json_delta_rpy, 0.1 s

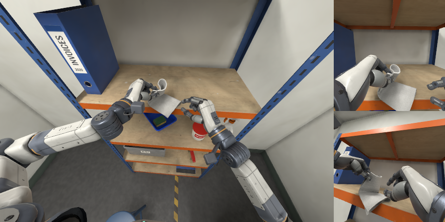R 425 -35 1363, 61 71 -35, 50 0 87, 5, tips 15 32 125, 15 61 126, 6 44 74, -10 40 66, -21 39 60. L 470 79 1387, 61 -57 -55, -78 -28 -56, 0, tips 14 -38 125, 16 -55 126, 7 -44 65, -10 -42 58, -21 -41 53. Camera 119 7 1666, 67 6 -74, 8 -100 0

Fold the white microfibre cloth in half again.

{"left": {"position": {"x": -3.7, "y": -3.3, "z": -3.0}, "rotation": {"roll": 3.0, "pitch": -2.5, "yaw": -0.2}}}
